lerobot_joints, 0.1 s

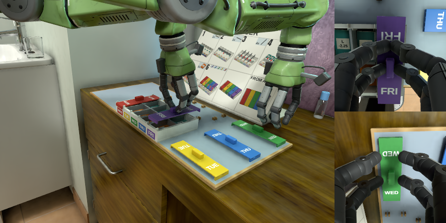R joints 8 29 41 24 142 114 -46, 634 -275 69, 0 0 -100, -100 0 0, 20, tips 18 -18 147, 18 18 146, -18 18 146, -18 -18 146. L joints -42 -11 80 29 25 -108 165, 468 -102 86, 23 0 -97, -2 -100 -1, 0, tips 18 6 146, 18 -7 146, -18 -12 147, -18 12 147. Torso joints 688. Base. Camera 81 -541 309, 57 73 -39, 80 -60 4
{"right_j1.pos": 7.9, "right_j2.pos": 28.6, "right_j3.pos": 40.9, "right_j4.pos": 23.8, "right_j5.pos": 142.5, "right_j6.pos": 114.0, "right_j7.pos": -45.7, "right_grip.pos": 16, "right_thumb_x.pos": 18.4, "right_thumb_y.pos": -18.2, "right_thumb_z.pos": 146.7, "right_index_x.pos": 18.4, "right_index_y.pos": 18.0, "right_index_z.pos": 146.3, "right_middle_x.pos": -18.4, "right_middle_y.pos": 18.0, "right_middle_z.pos": 146.4, "right_ring_x.pos": -18.4, "right_ring_y.pos": -17.7, "right_ring_z.pos": 146.2, "left_j1.pos": -42.3, "left_j2.pos": -11.2, "left_j3.pos": 80.3, "left_j4.pos": 29.4, "left_j5.pos": 25.4, "left_j6.pos": -107.6, "left_j7.pos": 165.1, "left_grip.pos": 0, "left_thumb_x.pos": 18.4, "left_thumb_y.pos": 6.4, "left_thumb_z.pos": 146.1, "left_index_x.pos": 18.4, "left_index_y.pos": -6.6, "left_index_z.pos": 145.9, "left_middle_x.pos": -18.4, "left_middle_y.pos": -12.0, "left_middle_z.pos": 146.7, "left_ring_x.pos": -18.4, "left_ring_y.pos": 12.2, "left_ring_z.pos": 146.6, "t1.pos": 687.6, "forward.pos": 0.0, "left.pos": 0.0, "turn_left.pos": 0.0}

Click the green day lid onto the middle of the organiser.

{"right_j1.pos": 7.4, "right_j2.pos": 28.2, "right_j3.pos": 40.5, "right_j4.pos": 24.2, "right_j5.pos": 142.7, "right_j6.pos": 113.5, "right_j7.pos": -44.9, "right_grip.pos": 16, "right_thumb_x.pos": 18.4, "right_thumb_y.pos": -18.1, "right_thumb_z.pos": 146.7, "right_index_x.pos": 18.4, "right_index_y.pos": 18.0, "right_index_z.pos": 146.3, "right_middle_x.pos": -18.4, "right_middle_y.pos": 17.7, "right_middle_z.pos": 147.1, "right_ring_x.pos": -18.4, "right_ring_y.pos": -17.6, "right_ring_z.pos": 146.2, "left_j1.pos": -42.2, "left_j2.pos": -11.8, "left_j3.pos": 80.6, "left_j4.pos": 29.6, "left_j5.pos": 25.7, "left_j6.pos": -107.5, "left_j7.pos": 165.3, "left_grip.pos": 0, "left_thumb_x.pos": 18.4, "left_thumb_y.pos": 4.2, "left_thumb_z.pos": 145.2, "left_index_x.pos": 18.4, "left_index_y.pos": -3.1, "left_index_z.pos": 144.3, "left_middle_x.pos": -18.4, "left_middle_y.pos": -6.4, "left_middle_z.pos": 144.6, "left_ring_x.pos": -18.4, "left_ring_y.pos": 6.6, "left_ring_z.pos": 144.5, "t1.pos": 687.6, "forward.pos": 0.0, "left.pos": 0.1, "turn_left.pos": 0.0}
